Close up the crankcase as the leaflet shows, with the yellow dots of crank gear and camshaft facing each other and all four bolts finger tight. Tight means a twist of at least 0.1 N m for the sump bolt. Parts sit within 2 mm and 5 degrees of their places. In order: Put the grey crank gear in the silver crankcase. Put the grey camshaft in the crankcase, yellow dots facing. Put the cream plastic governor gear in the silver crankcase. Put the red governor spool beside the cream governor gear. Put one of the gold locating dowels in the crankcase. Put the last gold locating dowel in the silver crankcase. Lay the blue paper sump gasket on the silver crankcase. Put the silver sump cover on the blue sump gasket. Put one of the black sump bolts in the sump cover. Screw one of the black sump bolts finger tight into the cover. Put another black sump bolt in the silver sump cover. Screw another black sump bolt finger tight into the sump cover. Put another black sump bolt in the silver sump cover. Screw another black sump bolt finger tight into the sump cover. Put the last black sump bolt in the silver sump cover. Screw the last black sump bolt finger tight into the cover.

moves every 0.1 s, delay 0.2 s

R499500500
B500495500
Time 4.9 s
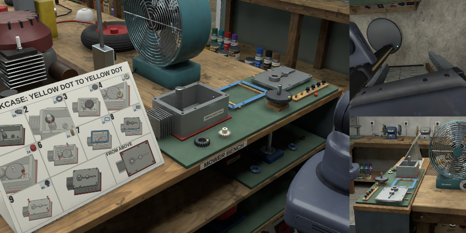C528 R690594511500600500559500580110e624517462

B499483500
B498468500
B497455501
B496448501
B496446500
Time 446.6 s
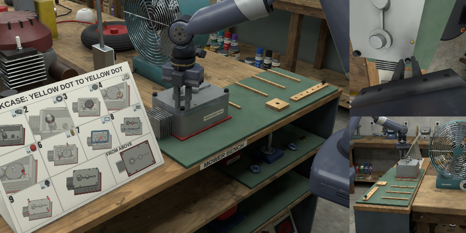C528 R506634514500600500594500467020e578535494

R501499500500482500500
R501499500500482500500
R501499501500482501500
R501499501500482501500
R502499500500482500500
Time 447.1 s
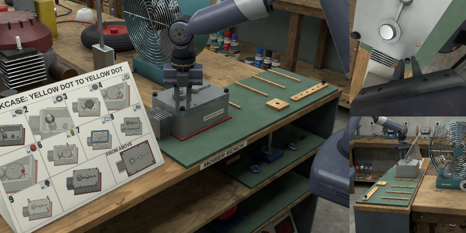C528 R506634514500600500600500502020e578535494

R501499500501482500500
R501500500501481500500
R501500500500481500500
R502500500500482500500
R502499500500482501500
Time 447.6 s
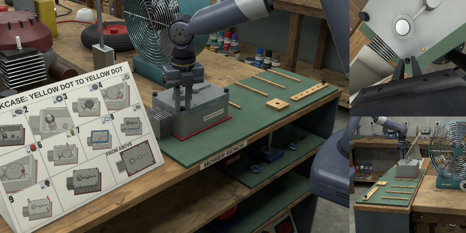C528 R506634514500600501593500536020e578535494

R501499500500482501500
R500499501500482500500
R500499501500482500500
R501499500500483500500
R502499500500490500500
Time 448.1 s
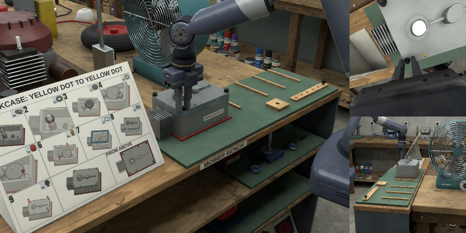C528 R506634514499600500575500566020e578535494

R501499500500497500500
hold
hold
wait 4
R501500500500500500480
hold
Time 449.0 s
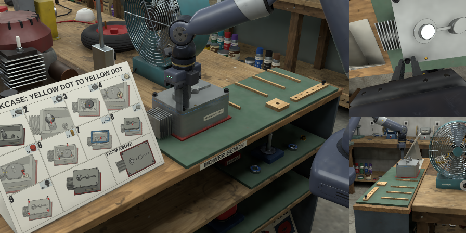C528 R506634514499600500566500575020e578535494

hold
hold
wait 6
R502499500500505500500
R502499500500509500500
hold
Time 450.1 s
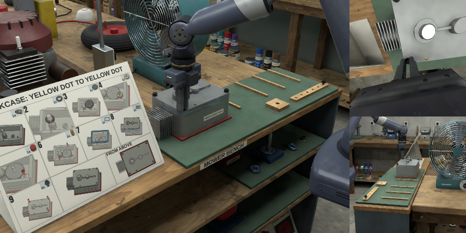C528 R506634514499600500567500574012e578535494

R502499500500502500500
hold
hold
hold
R502499500500505500500
R502499500500509500500
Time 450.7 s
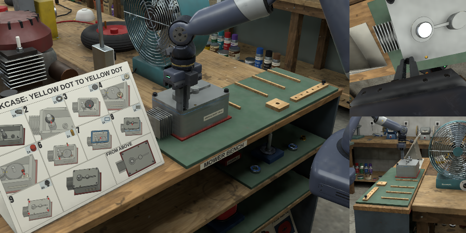C528 R506634514499600500572500569012e578535494

R502499500500507500500
hold
hold
hold
hold
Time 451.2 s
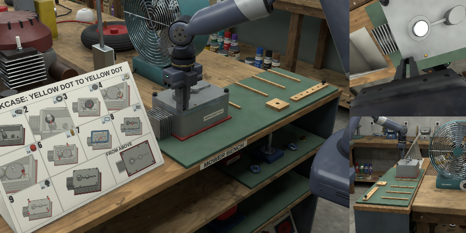C528 R506634514499600500578500562012e578535494

R502499500500505500500
R502499500500509500500
R502499500500507500500
hold
hold
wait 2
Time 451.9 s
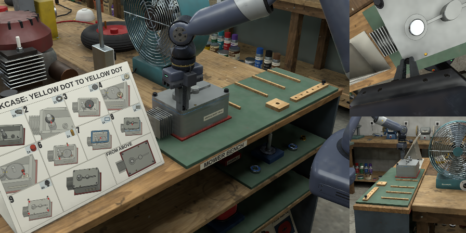C528 R506634514499600500583500556012e578535494

R502499500500505500500
R502499500500509500500
R502499500499507500500
hold
R502499500500502500500
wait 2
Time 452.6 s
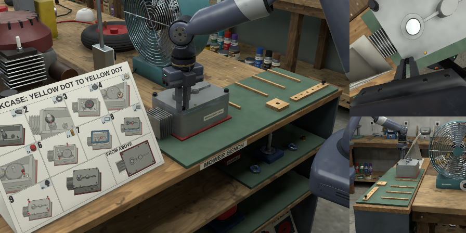C528 R506634514499600500587501548012e578535494

R502499500500505500500
R502499500500509500500
R502499500500508500500
hold
hold
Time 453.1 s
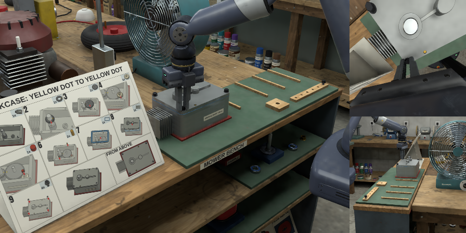C528 R506634514499600500591500542012e578535494

hold
hold
R502499500500500500514
R502499500500500500509
hold
hold
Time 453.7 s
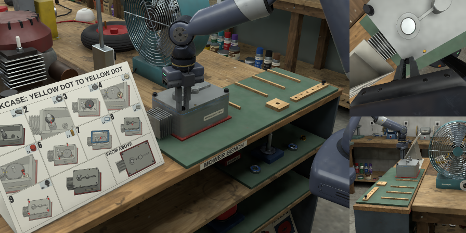C528 R507634514500600501592500540022e578535494

hold
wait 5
R501496500
R502491500500500500503
R502484500
R502481500
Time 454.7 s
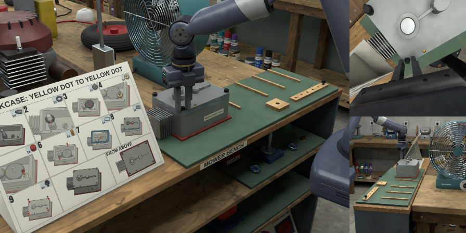C528 R506633514499600501592500540021e579534494

R501486500
hold
hold
hold
R506499503
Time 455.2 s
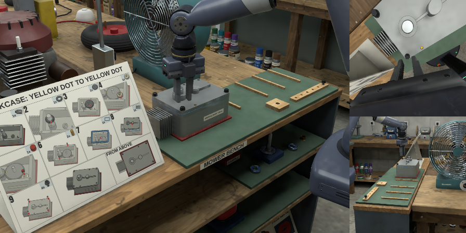C528 R507627514500600501592500540024e581533493

R512498505
R517496507500499501500
R521496508500498501500
R525496510500498500500
R529496512500498500500
R534496516500497500500
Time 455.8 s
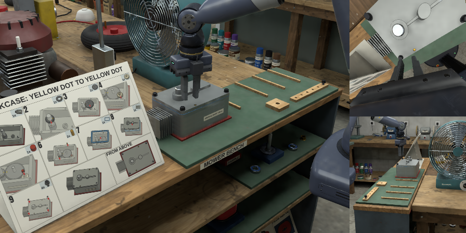C528 R514626517499600500591501542024e588528494

R537497520500497499500
R540498523500497499500
R542500526500497500500
R542501528500497500500
R541501530500497500500
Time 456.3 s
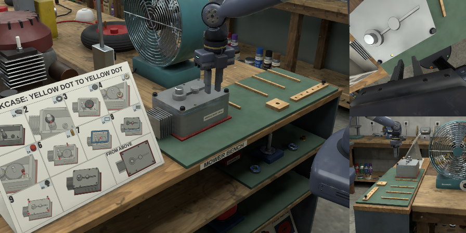C528 R533625527499600500589501547024e601523495

R541501530
R541500531500498499500
R541500532500497499500
R541501533501497499500
R540502533501497500500
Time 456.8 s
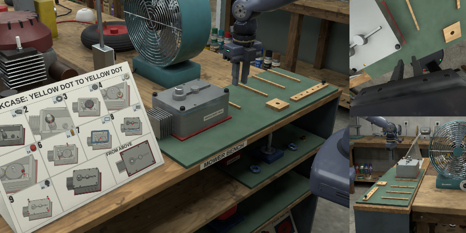C528 R556626543499600499586501551024e611520499

R539502532500497500500
R540502532500497499500
R540502531501498499500
R541503531501498500500
R542503532501498500500
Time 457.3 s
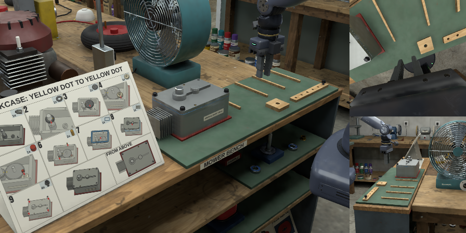C528 R578627560499600499583501556024e617520504

R544504532501498499500
R544505531500498499500
R542506531500498499500
R541507533501498499500
R542508533501498499500
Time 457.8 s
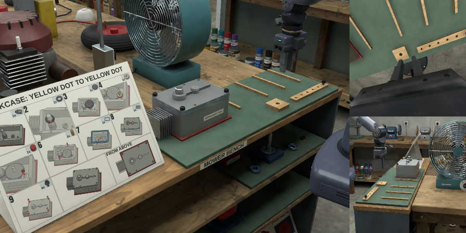C528 R601629577499600499581501559024e623522513

R541509531500498500500
R541509530500498500500
R539509528501498499500
R537511526501498499500
R533512524500497500500
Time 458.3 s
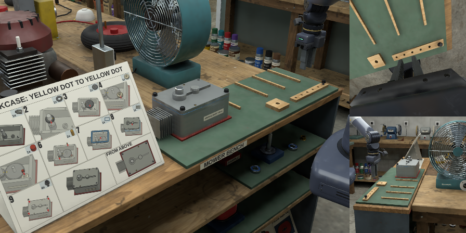C528 R624634594499600500578501562024e630528526

R528512520
R523512516501499499500
R518514512501499499500
R514516508
R510516506
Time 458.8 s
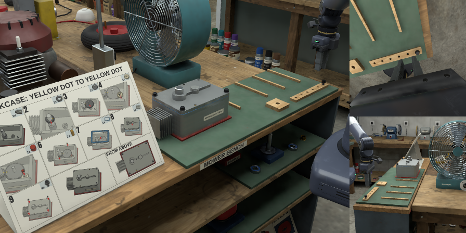C528 R640641605499600500576501565024e636535536

R508516504
R506513503
R504510501
R502506501
R501503500
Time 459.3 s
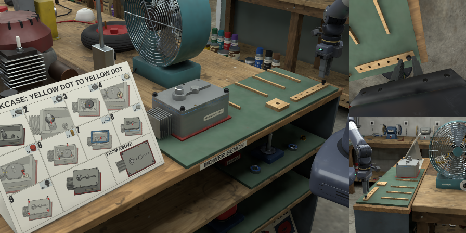C528 R645649608499600500576501565024e638540541

hold
R500500499
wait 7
R499499499
R498499498
hold
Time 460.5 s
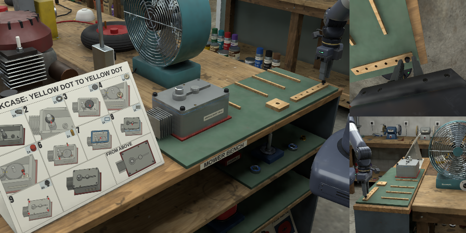C528 R645651608499600500576501565024e639540542

R500500499
hold
hold
R500502499
R500505498
R500506498
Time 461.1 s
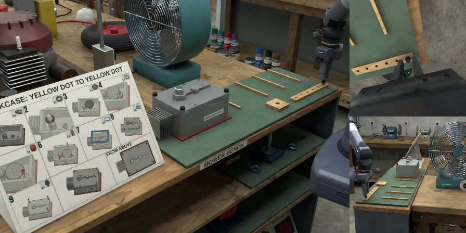C528 R645651608499600500576501565024e639540542

R500506498
hold
hold
hold
hold
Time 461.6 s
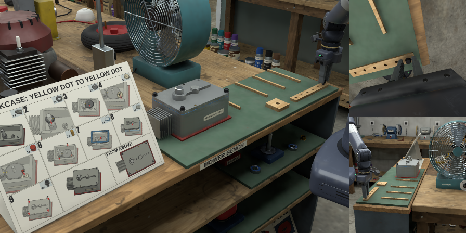C528 R645654607499600500576501565024e639541542

hold
hold
hold
hold
R501500500
hold
hold
R500499499
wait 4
R500499499500500500476
hold
hold
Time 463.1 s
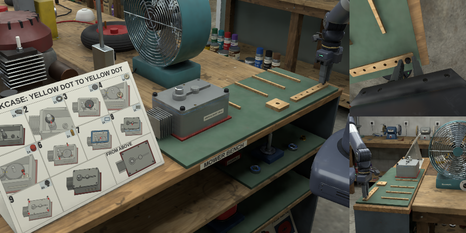C528 R645654607499600500576501565024e639541542

hold
hold
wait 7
R500495500
R500490499
R500486499
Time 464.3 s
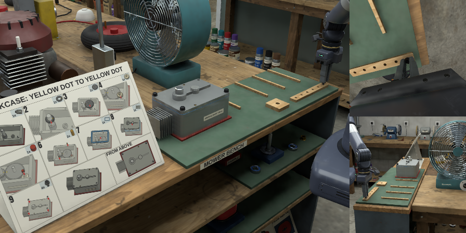C528 R645653607499600500576501565012e639541542

R500483499
R497482498
R493481497
R485480493
R476479490
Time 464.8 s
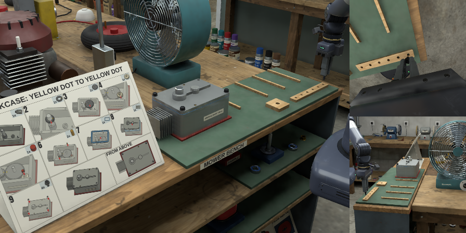C528 R644644607499600500576500565012e638537538

R465479487499500500500
R457479485
R453481484
R453483484
R453485486
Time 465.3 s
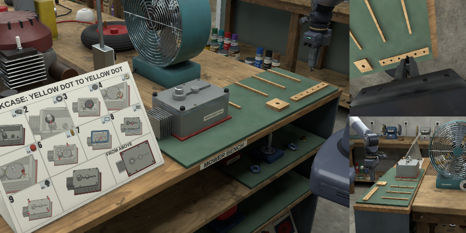C528 R624633600500600499576500565012e629530529

R455487487
R456490487
R456491487
R456491487
R456491487
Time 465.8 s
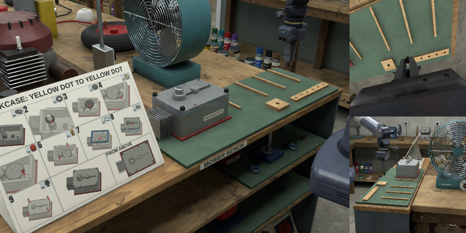C528 R599627593500600499576501565012e620527523

R455492488
R454493488
R454494487499499500500
R454495486
R454498487
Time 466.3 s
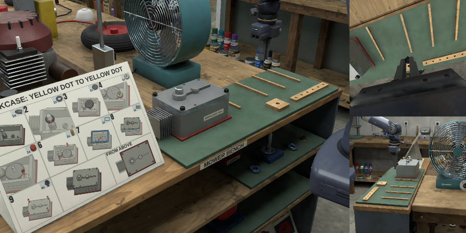C528 R574623587500600499576501565012e610528520

R453498487
R452498486500500501500
R452498485
R454500485
R457500485
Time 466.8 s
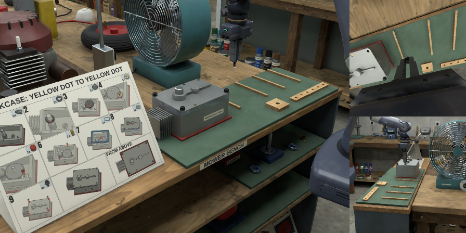C528 R548622580500600499576501565012e598532520

R462501486
R468502487
R474502489
R480501491
R485503493
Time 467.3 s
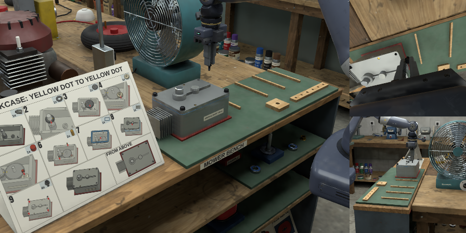C528 R528623573500600499576501566012e588538520

R489505493
R492506495
R495506496
R497505497
R499504497
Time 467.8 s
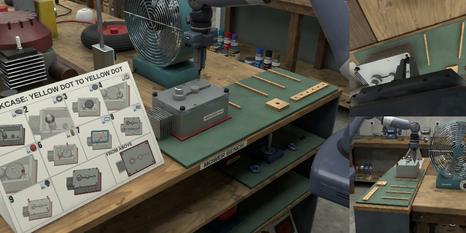C528 R521626570500600499576501565012e584541519

R500502499
hold
R501499500
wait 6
R502499500
hold
R502499500
